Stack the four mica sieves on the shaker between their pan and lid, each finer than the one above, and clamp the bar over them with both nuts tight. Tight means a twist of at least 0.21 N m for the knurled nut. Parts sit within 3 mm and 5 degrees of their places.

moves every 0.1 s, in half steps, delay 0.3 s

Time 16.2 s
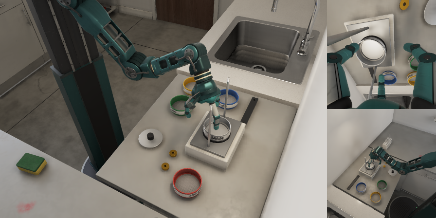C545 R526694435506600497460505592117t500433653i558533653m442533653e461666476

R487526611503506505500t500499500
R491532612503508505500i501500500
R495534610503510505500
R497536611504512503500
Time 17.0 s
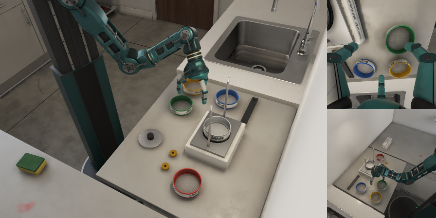C545 R520704479501600499463502593121t500431652i560535653m441534653e453673496

R502532591502514500500
R500528575502512500500
R500520557502508500500
R500512532502504500500
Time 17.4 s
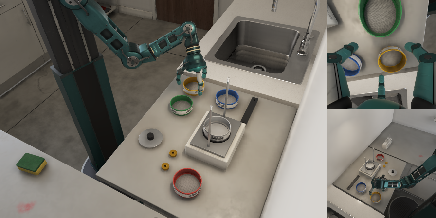C545 R520712502500600499473501596121t500431652i560535653m441534653e454672505

R500504512
hold
hold
R500518498
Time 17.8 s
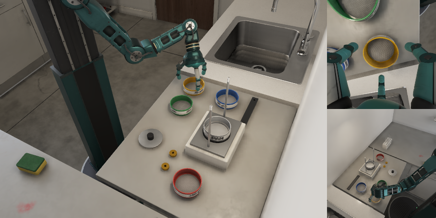C545 R520717514500600500479500598121t500431652i560535653m441534653e456670510

R502536498t500501500i499499500m501499500
R500542498t500504500i496498500m504498500
R500536500t500503500i499499500m501499500
R500526500t500501500
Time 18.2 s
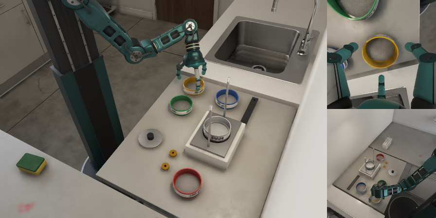C545 R521718514500600500479500598121t500431652i560535653m441534653e455670510

R500516500t500504501i495497501m505497501
Rt500501500i499499500m501499500
R500502500t500501500i498499500m502499500
Rt500505500i493496500m507496500
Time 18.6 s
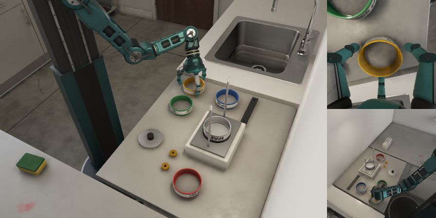C545 R521726514500600500479500598117t500434652i558533653m442533653e455671510

Rt500503500i497498500m503498500
Rt500508500i494496500m506496500
Rt500497499i497498499m503498499
hold
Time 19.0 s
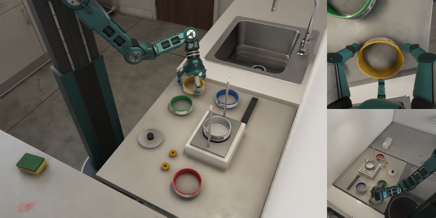C545 R521726514500600500479500598109t500436653i554531653m446531653e455671510

Rt500499500
Rt500507501i493496500m507496500
Rt500512501i488493500m512493500
Rt500512500i486492499m514492499
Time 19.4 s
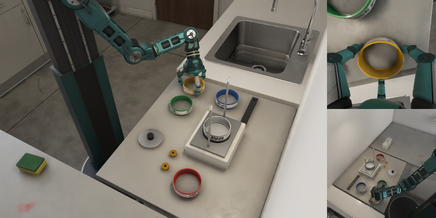C545 R521726514500600500479500598102t500436652i550529652m451528652e455671510

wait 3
R500490500
R500478498
R502466484500498500500
R503456464500494500500
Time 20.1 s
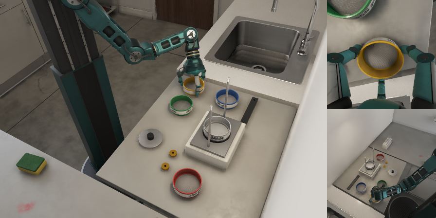C545 R521726514500600500479500598097t500441653i548528652m452528652e455671510

R501448446500492500500
R501444432498490500500
R503444418498486500500
R504444408500486500500
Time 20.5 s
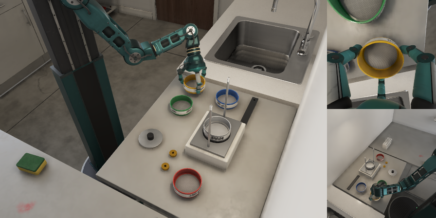C545 R521719509500600500477500597097t500441653i548528652m452528652e455671508

R504448400500486500500
R502452395500486500500
R502458393500488498500
R503460391503488496500
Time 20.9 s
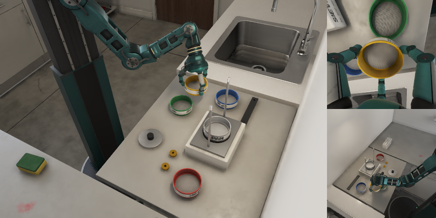C545 R522707492500600500468500595097t500441653i548528652m452528652e454672502

R503464389502490498500
R505466388502494498500
R509474388503498496500
R515482391505500497500
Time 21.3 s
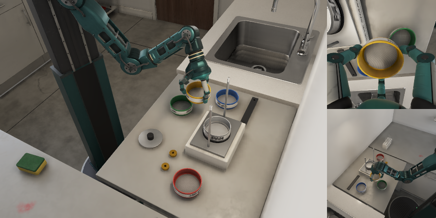C545 R522697466502600502459499591097t500441653i548528652m452528652e457671489

R518490396505506497500
R519496402504512499500
R524502416504518501500
R529504433502524500500
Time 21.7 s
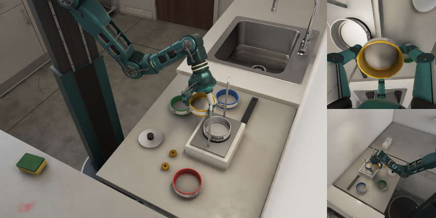C545 R524694446503600505458497591097t500441653i548528652m452528652e460668480

R534508458498530502500
R537510481494534503500
R536510503489528507500
R531510512487520506500
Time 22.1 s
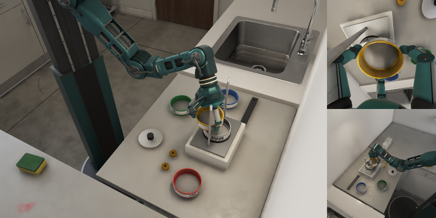C545 R530694429503600507471494596097t500441653i548528652m452528652e466660470

R519506511492510503500
Ri486494499m514493499
hold
Ri486494499m514493499
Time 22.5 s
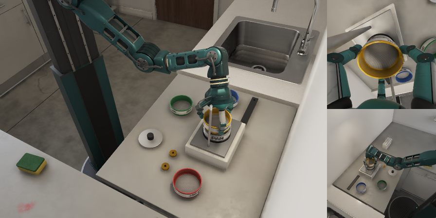C545 R536697429500600500489500599097t500441653i548528652m452528652e474653471

Ri486494499m514493499
Ri486494499m514493499
R502502502i486494499m514493499
R500506502i486494499m514493499
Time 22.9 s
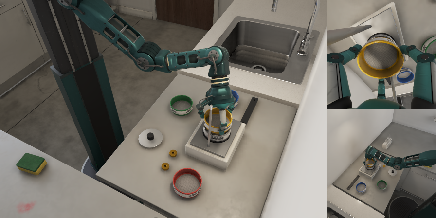C545 R536697429500600500490500599097t500441653i548528652m452528652e475652471

R498508502i486494499m514493499
R498510502i486494499m514493499
R500510500i486494499m514493499
R500510500i486494499m514493499
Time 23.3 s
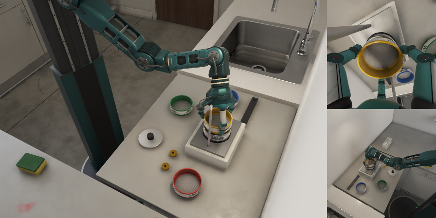C545 R537698430500600500490500599097t500441653i548528652m452528652e475653471

R500508500i486494499m514493499
R500510500i486494499m514493499
R500506500i486494499m514493499
Ri486494499m514493499
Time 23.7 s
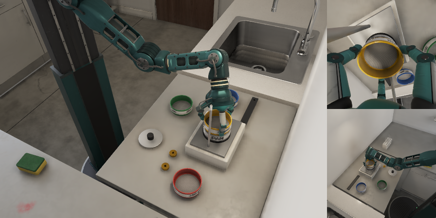C545 R537700430500600500490500599097t500441653i548528652m452528652e474653471

Ri486494499m514493499
Ri486494499m514493499
Ri486494499m514493499
R500502500t500505500i493497500m507497500
R500502500500502500500t500501500i500500501m500500501
Rt500499500i501500500m499500500
Rt500498500i501501500m499501500
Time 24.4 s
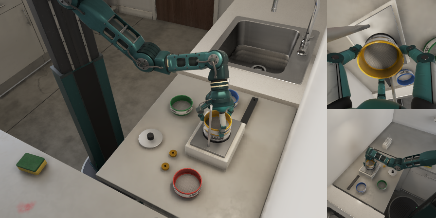C545 R537701430500600500490500599097t500440653i548528652m452528652e474653472

R500494500t500498500i502501500m499501500
R500482500t500497500i502501500m498501500
R499464496500496498500t500494500i508504500m492504500
R493444489503492494500t500496500
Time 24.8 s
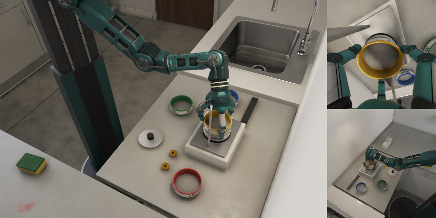C545 R537701430500600500490500600101t500438653i550529653m450529653e474653472

R484436486503486492500t500499500i504502500m496502500
R470440484499478494500t500499500i502501500m498501500
R462454495497470495500i502501500m498501500
R462468511498466498500
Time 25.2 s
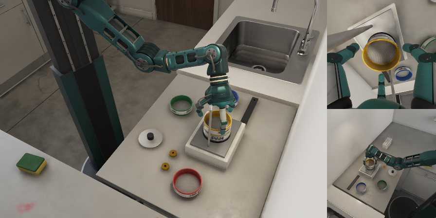C545 R535691428504600501485499599114t500434653i556533653m444533653e473654470

R469482536498464500500t500499500
R474496557496468501500
R482510574496474501500t500499500i501501500m499501500
R488518587498480502500
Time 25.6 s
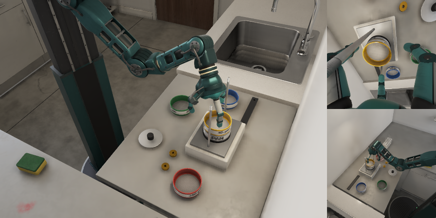C545 R529683429506600500465502594117t500433653i558533653m442533653e468658470

R497528594498484502500t500499500i502501500m498501500
R509536598498488502500
R521544600498488502500
R533550597500488502500
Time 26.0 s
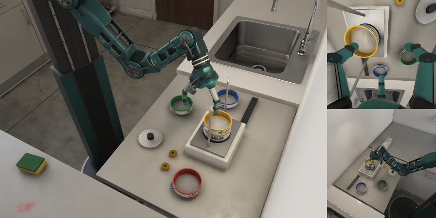C545 R525686445505600498449504586119t500432653i559534653m441534653e462665478

R546554591500490502500
R557556583501492504500
R564558575501492504500
R569558568504490503500
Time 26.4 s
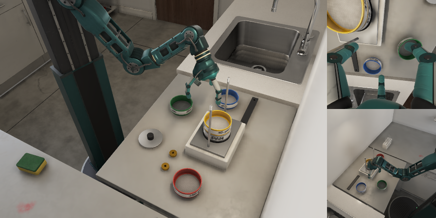C545 R530695465504600497442505581121t500431653i560534653m440534653e460669488

R571554560504492503500
R566550549504494501500
R559544538502494500500
R549536527
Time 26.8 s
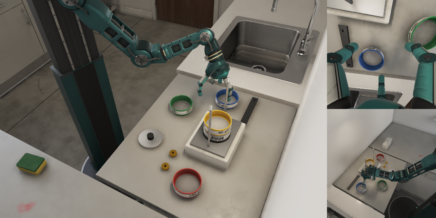C545 R544707481501600498436502577121t500431653i560535653m440534653e466665495

R532522516502498498500
R513510506
hold
hold
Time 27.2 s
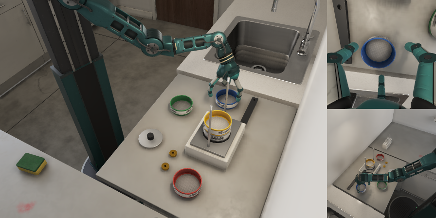C545 R555716488499600499434500575121t500431653i560535653m440534653e477655498

R500498500
hold
R500510500
R498526498
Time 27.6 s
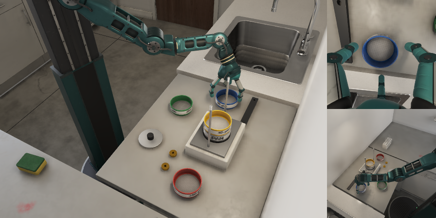C545 R556717489500600500434500575121t500431653i560535653m440534653e479653499

R499538496t500502500
R500538498t500506500i495497500m505497500
R500532500t500503500i499500500m500500499
R500520500t500502500i497498500m503498500
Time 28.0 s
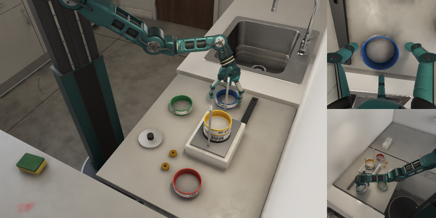C545 R556720489500600500434500575121t500431653i560535653m440534653e479653499

R500510500t500501500i497498500m503498500
R500504498t500499500i499500500m501499500
Rt500501500i497498500m504498500
Rt500507500i491495500m509495500
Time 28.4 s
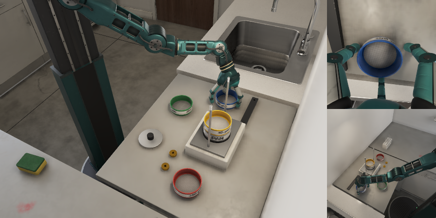C545 R556726488500600500434500575115t500435653i557533653m443533653e481651499

Rt500504500i497498500m503498500
Rt500507500i497498500m504498500
Rt500496500i497498500m504498500
Rt500501500i494497500m506497500
